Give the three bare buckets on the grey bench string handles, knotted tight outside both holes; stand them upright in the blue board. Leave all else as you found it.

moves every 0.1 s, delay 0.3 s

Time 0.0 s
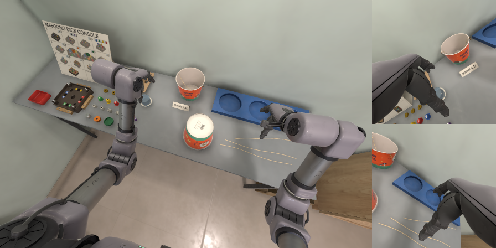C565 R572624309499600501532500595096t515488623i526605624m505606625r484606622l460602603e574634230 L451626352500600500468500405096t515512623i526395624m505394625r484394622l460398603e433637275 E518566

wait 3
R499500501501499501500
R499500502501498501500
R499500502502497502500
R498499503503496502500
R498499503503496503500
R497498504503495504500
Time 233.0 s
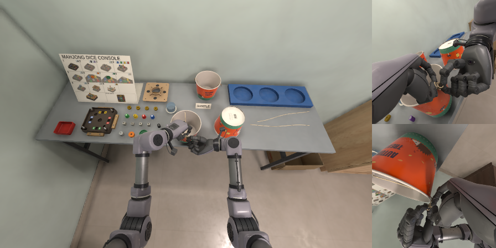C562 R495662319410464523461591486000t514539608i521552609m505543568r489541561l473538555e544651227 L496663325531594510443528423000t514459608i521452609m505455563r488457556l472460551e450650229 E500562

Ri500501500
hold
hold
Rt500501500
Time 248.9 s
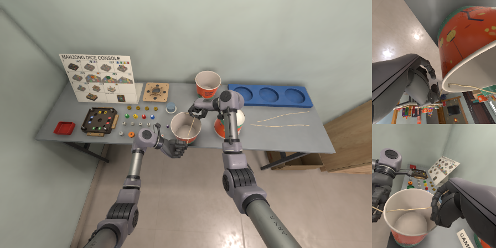C562 R505657347462591484419475552000t513542608i521548609m505545562r488543556l472540551e540630265 L497672312600493496494403522004t515467608i522440609m505457574r489460566l473463560e438648238 E500562

L495501500499500500500
L492500500495498499500
L492498501490496498500
L494496500483494498500
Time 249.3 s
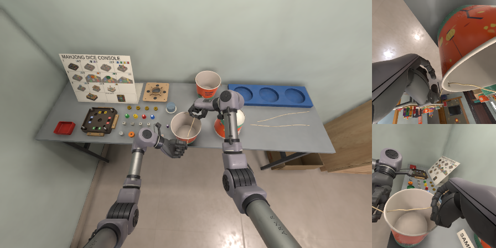C562 R505657347462591484419475552000t513542608i521548609m505545562r488543556l472540551e540630265 L497671312600493496494403522004t515467608i522440609m505457574r489460566l473463560e438648238 E500562

L498494500477493497500
L500493499474492496500
L501493499473491496500
L501493499473491496500
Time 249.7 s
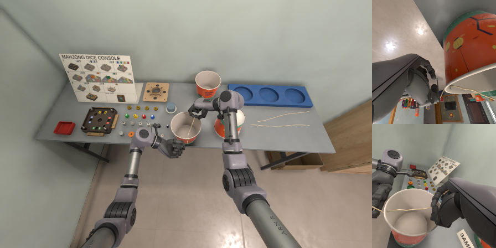C562 R505657347462591484419475552000t513542608i521548609m505545562r488543556l472540551e540630265 L494671312600491502491407535004t515467608i522440609m505457574r489460566l473463560e436648239 E500562

L502492499473491496500
L502492500473491496500
L501493500474492496500
L502494500477493497500
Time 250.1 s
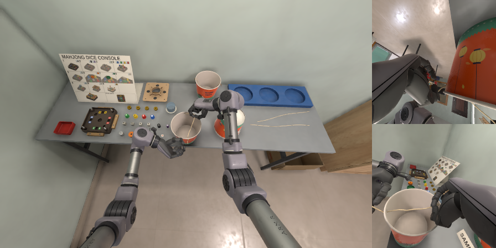C562 R505657347462591484419475552000t513542608i521548609m505545562r488543556l472540551e540630265 L494668312598490519480428566004t515467608i522440609m505457574r489460566l473463560e436647240 E500562

L505494501482494498500
L509496503489496498500
L511498504494498499500
L509499504
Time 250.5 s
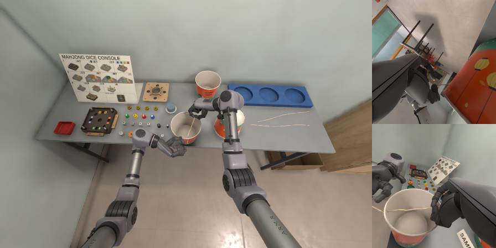C562 R505657347462591484419475552000t513542608i521548609m505545562r488543556l472540551e540630265 L495664313594497535467461586004t515467608i522440609m505457574r489460566l473463560e437647239 E500562

L506500503
hold
hold
hold
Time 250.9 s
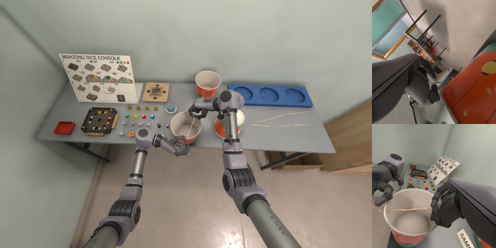C562 R505657347462591484419475552000t513542608i521548609m505545562r488543556l472540551e540630265 L499664314593498538464469588004t515467608i522440609m505457574r489460566l473463560e440647241 E500562

Lt500498500i500503500
Lt500496500i499505500
hold
Lt500496500i499505500
Li499505500
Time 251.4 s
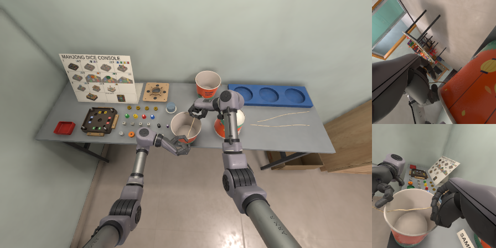C562 R505657347462591484419475552000t513542608i521548609m505545562r488543556l472540551e540630265 L499664315593498538464469588002t515466608i522442609m505457574r489460566l473463560e440647241 E500562

Lt500497500i499505500
Lt500497500
Lt500496500i499505499
Lt500496500
